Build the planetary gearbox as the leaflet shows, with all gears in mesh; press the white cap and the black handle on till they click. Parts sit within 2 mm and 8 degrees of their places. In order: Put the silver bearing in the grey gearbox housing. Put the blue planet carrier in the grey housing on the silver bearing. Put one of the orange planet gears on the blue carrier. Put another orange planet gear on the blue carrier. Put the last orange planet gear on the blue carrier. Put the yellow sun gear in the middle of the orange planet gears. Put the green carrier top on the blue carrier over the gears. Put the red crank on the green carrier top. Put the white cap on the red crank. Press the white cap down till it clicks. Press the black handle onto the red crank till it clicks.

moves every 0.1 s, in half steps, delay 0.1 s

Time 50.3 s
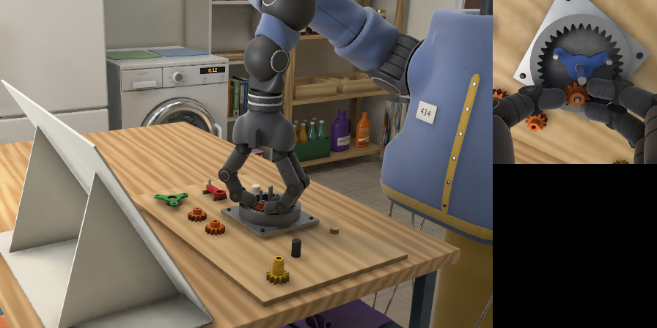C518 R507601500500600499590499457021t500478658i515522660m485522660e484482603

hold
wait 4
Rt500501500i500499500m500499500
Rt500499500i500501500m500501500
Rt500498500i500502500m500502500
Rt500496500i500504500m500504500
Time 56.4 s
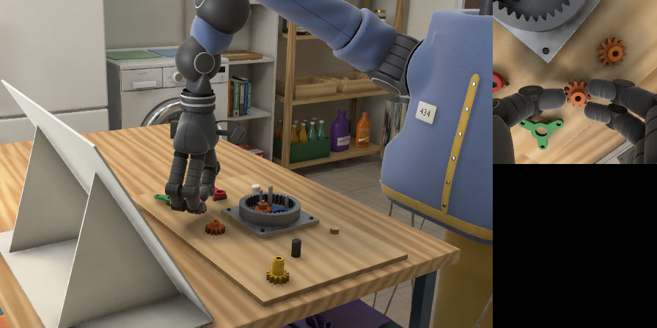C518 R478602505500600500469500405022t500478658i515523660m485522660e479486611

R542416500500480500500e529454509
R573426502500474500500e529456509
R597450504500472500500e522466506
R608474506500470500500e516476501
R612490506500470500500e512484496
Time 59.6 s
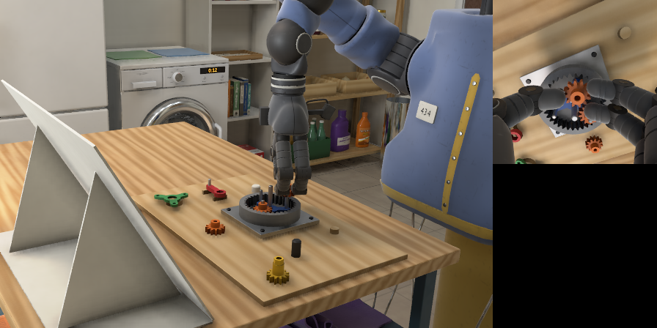C518 R518596507503600498513497401021t500478659i515522660m485522659e485478610

hold
R503502500
hold
R503504500t500504498i500498500
R502508499
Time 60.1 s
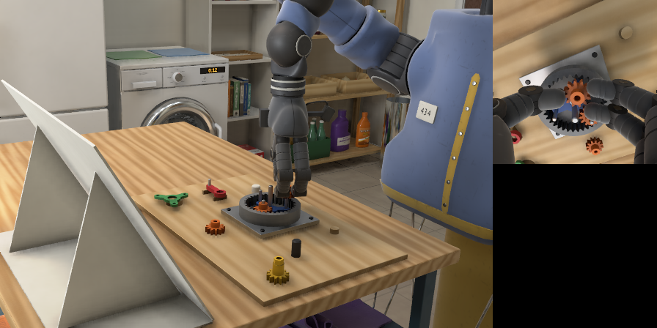C518 R518596507503600498513497401021t500478658i515522660m485522659e485478610

R502498499
hold
hold
hold
hold
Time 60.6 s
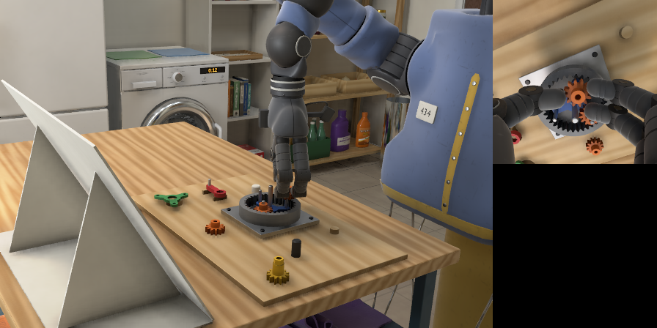C518 R518596507503600498513497401021t500478658i515522661m485522659e485478610

hold
R503498500500504500500
R503498500500510497500
R503500500500514497500
R502500499500516497500
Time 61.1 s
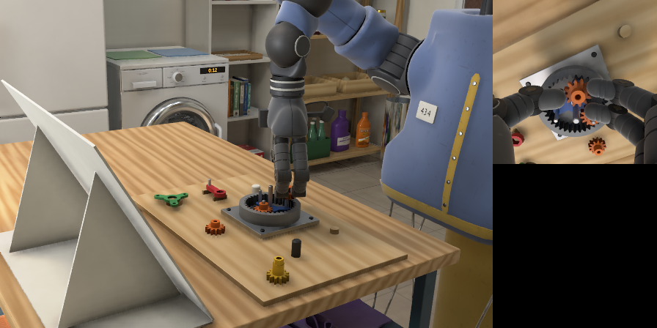C518 R518596507504600498508497400021t500478658i515522661m485522659e484479610

R502502499500512497500
R503506500500506497500
R503508500
R502506499
R502504499
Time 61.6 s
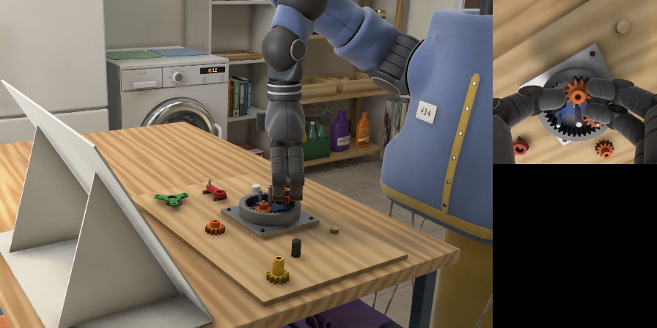C518 R518598508505600498501498400021t500478658i515522661m485522659e482481610

R503504500
R503506500
R503506500
R502504499
R503504498
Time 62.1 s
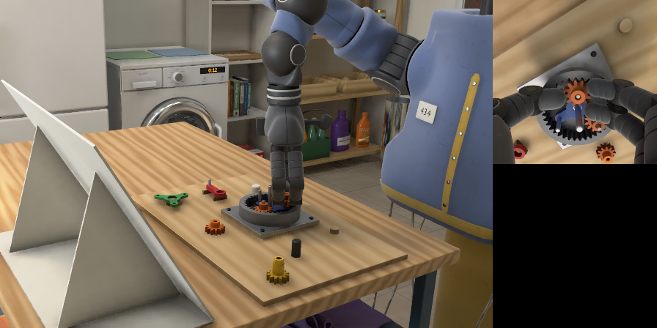C518 R518600508505600498501498400021t500478658i515522661m485522659e481483610

R504504499
R503504500
R503504500
R502504499
R502504499
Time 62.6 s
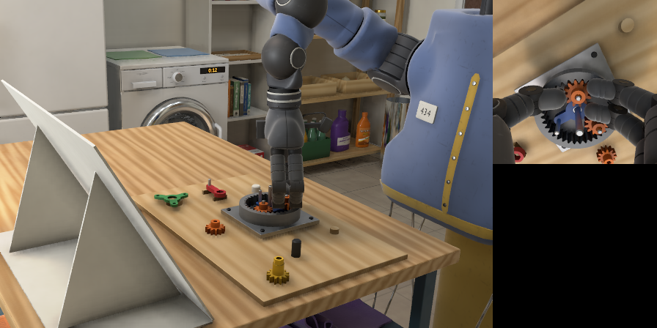C518 R518601508505600498501498400021t500478658i515522660m485522659e481484610

R502498499
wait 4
Ri500498499m500498499
Rt500501500i500499500m500499500
Rt500499500i500501500m500501500
Rt500498500i500502500m500502500
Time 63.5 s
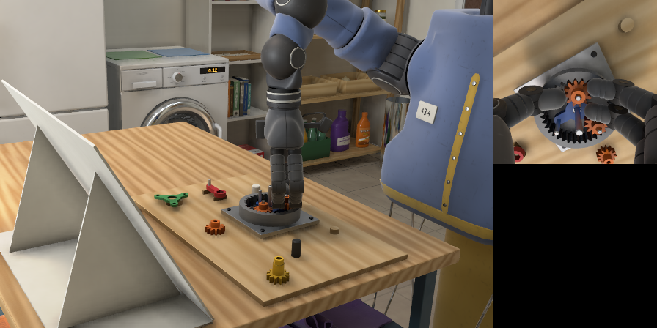C518 R518601507506600498501498400021t500478658i515522660m485522659e481484610

Rt500496500i500504500m500504500
Rt500496500i500504500
Ri500504500m500502500
Rt500497500
hold
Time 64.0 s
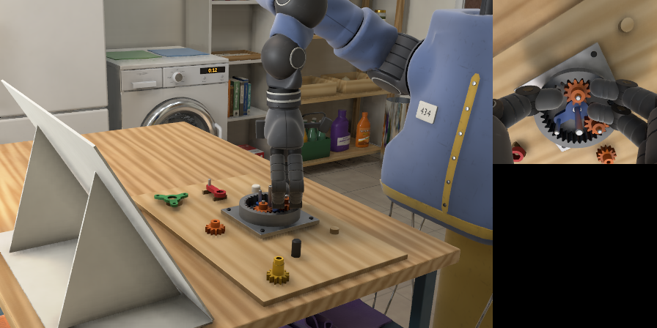C518 R518601507505600498501498400029t500475658i515527660m485526660e481484609

R502488499500498500500
R500474497500494500500t500497501i500501500m500501500
R486456488501482502500t500495501i500503500m500504500
R468444476500466503500e527462493
R446452465501448504500e539448482
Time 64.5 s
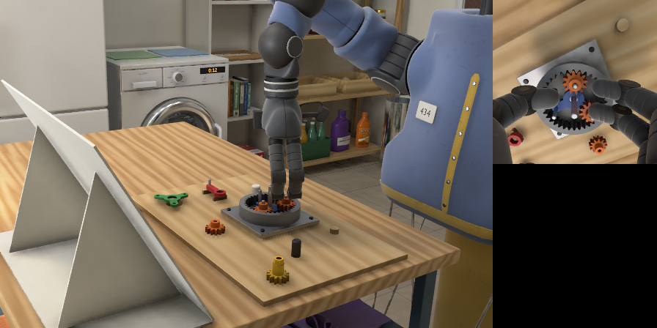C518 R515595506505600498510498401035t500470658i515529660m485528660e483481610

R425472458501436504500e541454468
R415488453501430504500e532472462
R407494453499428506500e525484460
R412498457497434507500e521492460
R439516470497450507500e508504467
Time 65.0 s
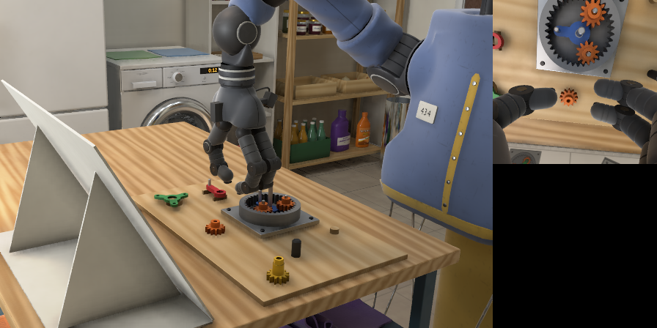C518 R493590495503600501565499424039t500468659i515530660m485530660e492471602

R466534483498468504500e495516476
R485536493498484504500
R499528498
hold
R504502499
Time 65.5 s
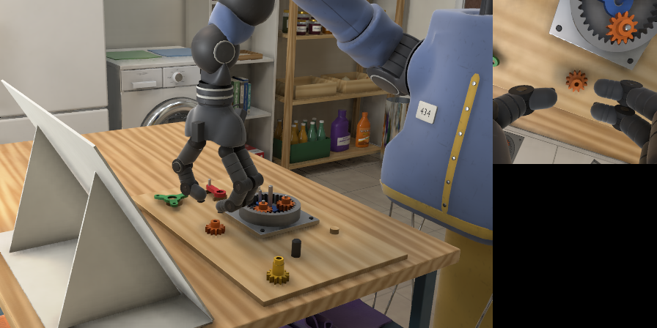C518 R486597491500600500579500439039t500468659i515530660m485530660e492473597

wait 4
R504498499
hold
R503498500
R503498500
hold
hold
R503502500
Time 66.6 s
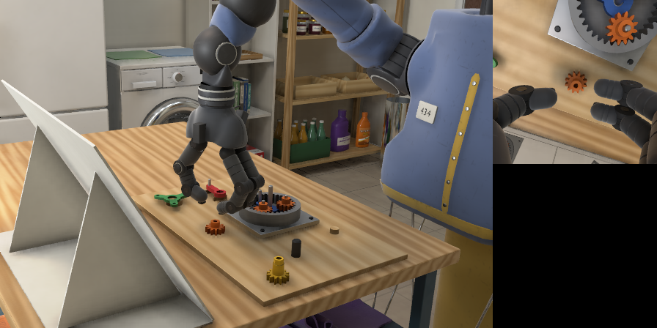C518 R486598491500600500579500439039t500468659i515530660m485530660e492473597

R503510500
R503520500
R501528502
R501530502
R503526500
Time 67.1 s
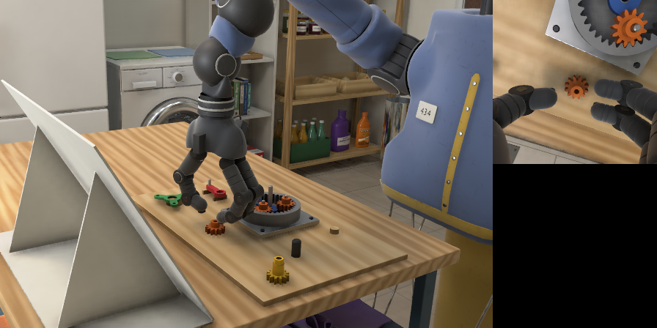C518 R486604492500600500579500439039t500468659i515530660m485530660e490477596

R504518499
R504512499t500504500i500498500m500499500
R503506500t500508500i500490500m500490500
R503504500t500512500i500488500m500488500
Rt500499500i500500499m500500501
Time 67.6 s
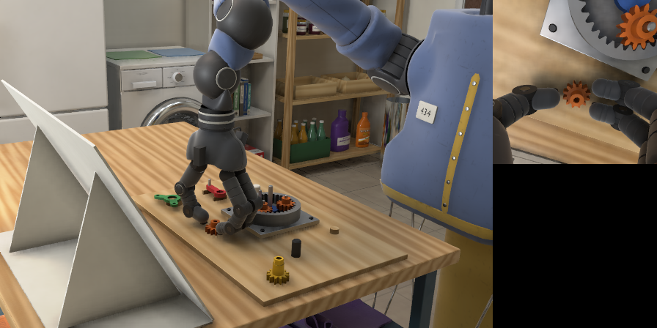C518 R486607492500600500579500439025t500475659i515523661m485523660e488479595

Rt500501499i500500499m500501500
R502498499t500501498i500500498m500501499
Rt500504498i500497499m500497498
Rt500500501i500500501m500499500
Rt500503501i500496501m500496501
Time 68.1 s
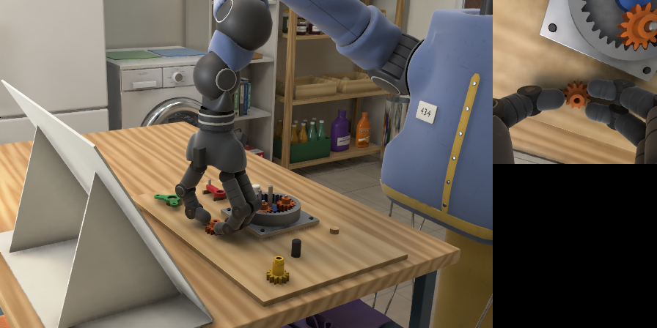C518 R486608492500600500579500439022t500477657i515522659m485523659e488479595

hold
Rt500504500i500495500m500495500
Rt500500499i500499499m500500499
Rt500502498i500498498m500498498
Rt500503498
R502490499t500504498i500497499m500497499e505494497
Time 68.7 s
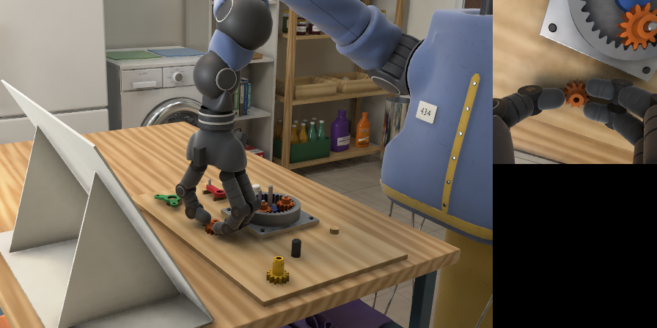C518 R486608492500600500579500439021t500477659i515521660m485521660e488479595

R502478499500498500500
R504460499500488500500
R504442502500476500500
R510422510500454500500
R524408520502430499500e546432526
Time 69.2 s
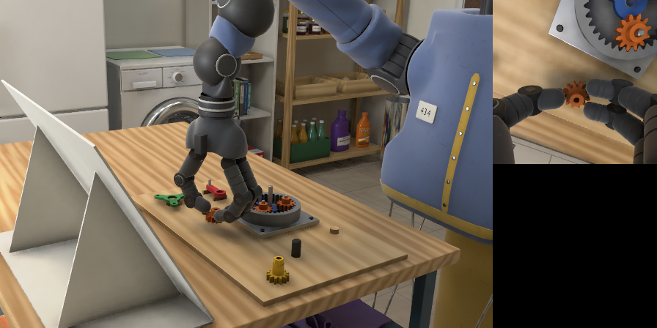C518 R486600492500600499584500446021t500477659i515521660m485521660e491474597

R544420537502416499500e550428538
R562446556500412497500e542438551
R571480568500416497500e527456555
R568500567500422497500e519468548
R555520552502438499500
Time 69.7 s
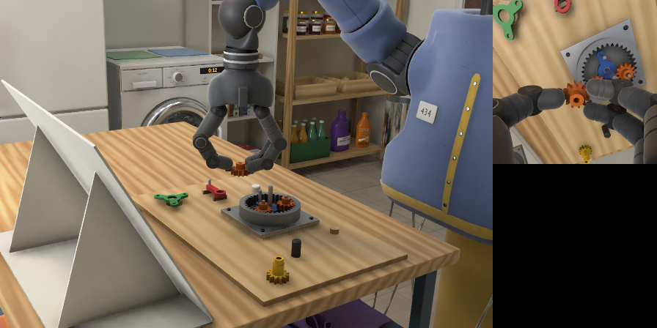C518 R498584504501600500599499516021t500477659i515521660m485521660e503457609

R538536532502456499500
R520540515502476499500
R507532507
R501516502502498499500
R503504500
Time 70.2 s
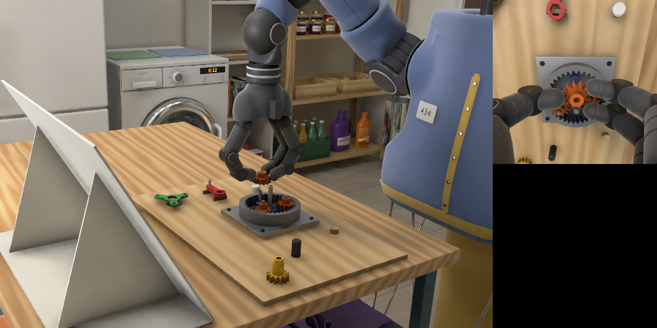C518 R506592512501600501587498550021t500477659i515521660m485521660e503456612

hold
hold
hold
R500500500498498501500
R499504498500496503500
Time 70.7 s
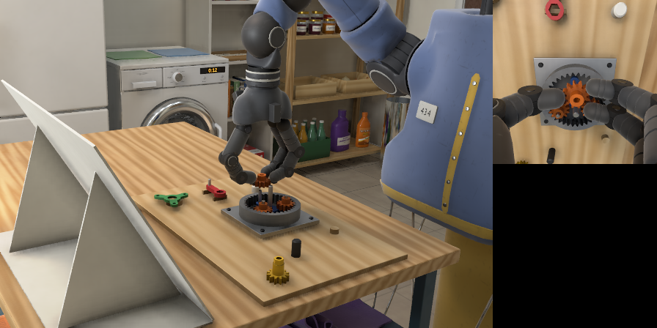C518 R506593512502600501586498550021t500477659i515521660m485521660e502457612

R500506500501496502500
R502506499
hold
R503502500
hold
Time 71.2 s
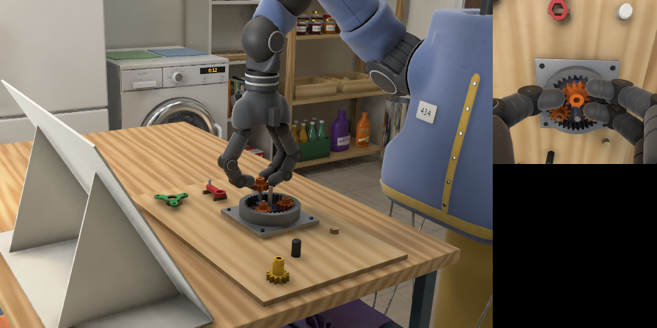C518 R506595512501600501585498552021t500477659i515521660m485521660e502457611

R504502499
hold
R502502499
hold
R503502500
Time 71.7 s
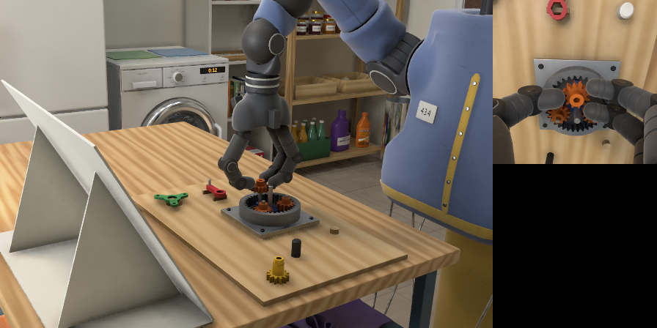C518 R506596512501600502585498552021t500477659i515521660m485521660e502458610

R504504499
R503508498
R502508499
R503508500
R503508500
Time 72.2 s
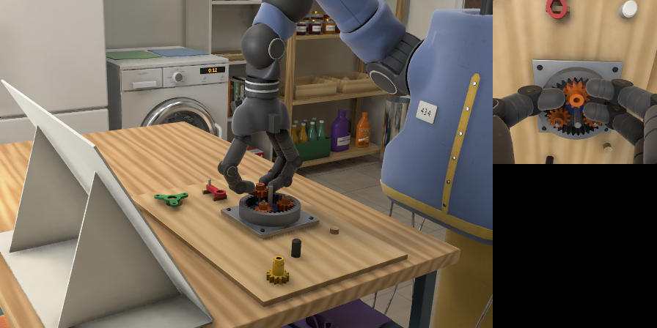C518 R506598512501600502585498552021t500477659i515521660m485521660e501459610

R503506500
R502506499
R502504499
R504504499
R503506500
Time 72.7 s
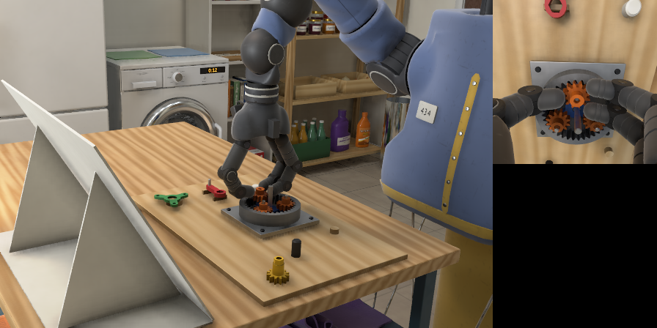C518 R506600512501600502585498552021t500477658i515521660m485521660e500460609

R502508499
R502506499
R503498500
hold
R502498499
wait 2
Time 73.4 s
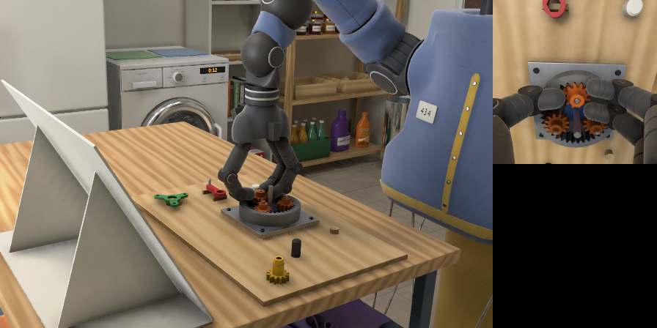C518 R506601512501600502585498552021t500477658i515522660m485521660e499461609

Ri500496498m500497499
Rt500501499i500498499m500499499
Rt500499500i500501500m500501500
Rt500498500i500502500m500502500
Rt500496500i500504500m500504500
Rt500495500i500505500m500505500
hold
Rm500502500
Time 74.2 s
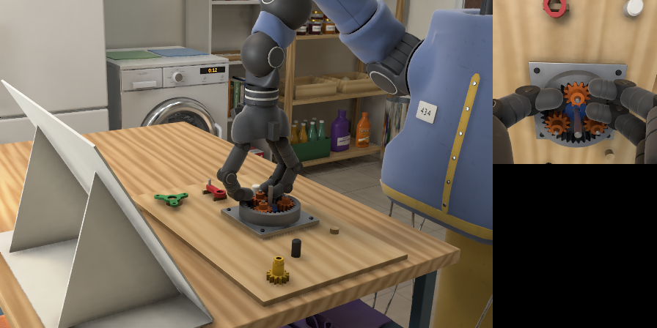C518 R506601512501600501585498552028t500474658i515525660m485525660e499461609

hold
R504488499
R506476501
R504462502
R505454504
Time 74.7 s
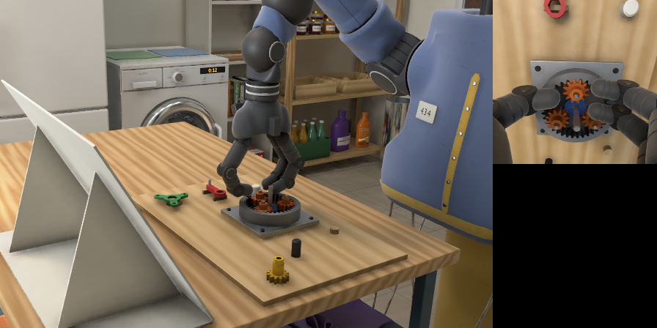C518 R506598512501600501585499552032t500472658i515527660m485527660e500460610

R503452500
R500452500e518478512
R500454497e520478510
R502458496
R502472496
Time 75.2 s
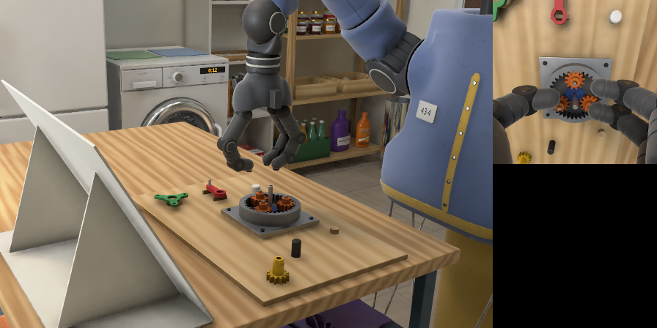C518 R506586513501600501585499552032t500472658i515527660m485527660e504454614

R503488498
hold
hold
hold
Rt500496505i500504504m500504504
Rt500482515i500520515m500520515
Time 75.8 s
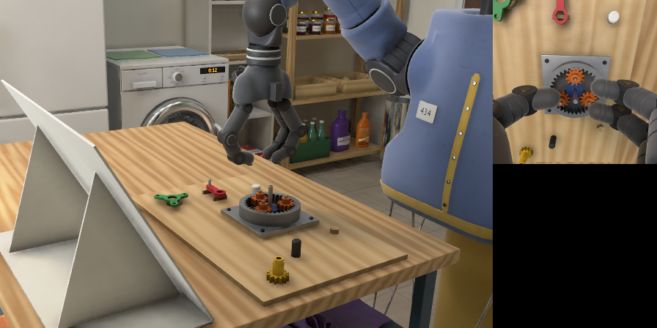C518 R506584512501600501585498552032t500472658i515527660m485527660e506452615

Rt500458521i500543520m500543520
Rt500447514i500555513m500555513
Rt500455503i500539504m500539504
hold
Rt500490497i500510498m500510498
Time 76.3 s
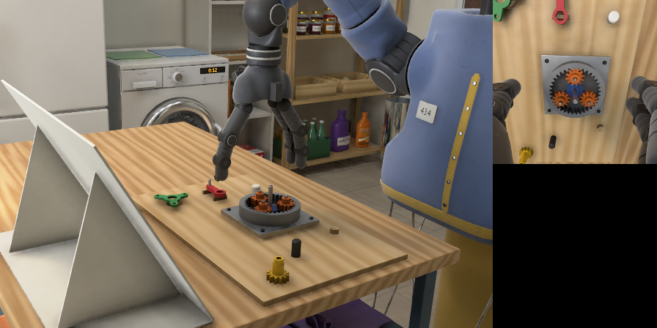C518 R506584512501600501585498552146t500414678i515583680m485583680e506452615

hold
hold
R502486499t500501501i500499500m500499500
R503474493t500514500i500489500m500489500
R503466473500502500500t500513500i500488500m500488500
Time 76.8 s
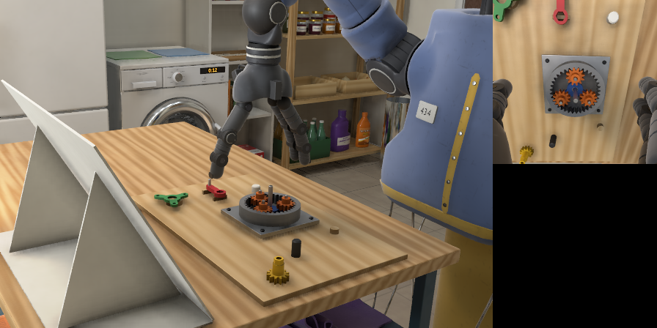C518 R506582512501600501585498552152t500409677i515589678m485589678e506452615

R505468449500504500500t500510499i500490499m500489499
R506480419500508500500t500506499i500490499m500489499e519504430
R505492398500510500500t500506500i500489500m500489500
R509498385498510501500t500506500i500488500m500488500
R513500387498510501500t500506500i500488500m500487500
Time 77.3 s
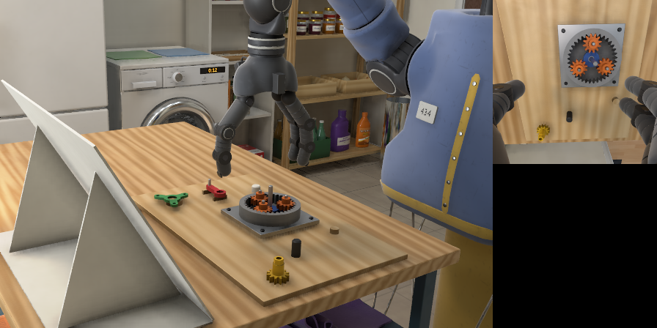C518 R507577493502600502588498547121t500426677i515570678m485569678e511452601

R515498391498512501500t500507500i500488500m500488500e524524399
R515498393498514504500t500507500i500488500m500488500
R516500392497512502500t500508500i500488500m500487500
R513510395498510501500t500509500i500488500m500488500
R509524410498510501500t500509500i500488500m500488500
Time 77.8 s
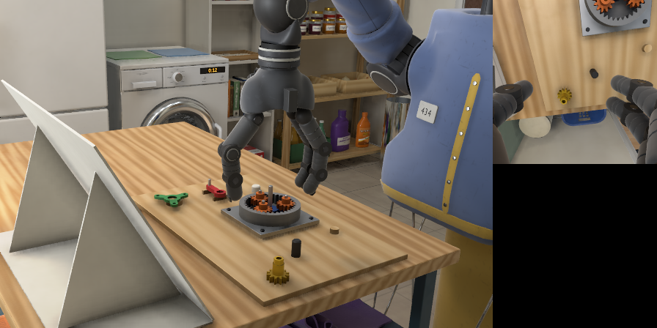C518 R510578461501600501593498536089t500438677i515551678m485549678e519461570

R508540428497508502500t500510500i500488500m500488500
R507546455497506502500t500510500i500488500m500488500
R508544480t500510500i500488500m500488500e493530473
R505536497t500512500i500488500m500488500
R500524503t500512500i500488500m500489500
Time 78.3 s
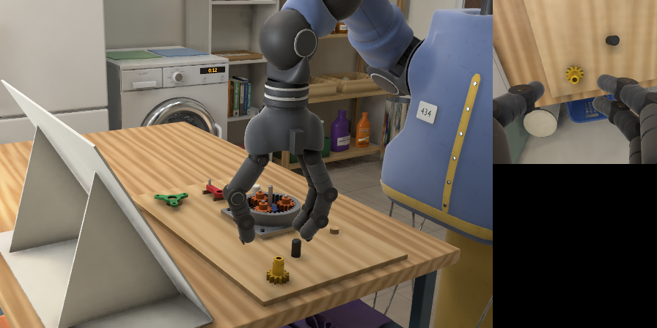C518 R511589450501600501595499532060t500451677i515535678m485534678e520469559

R500512503t500512500i500495500m500495500
Rt500512500i500495500m500496500
Rt500512500i500497500
Rt500502499
Rt500508497i500491498m500491498
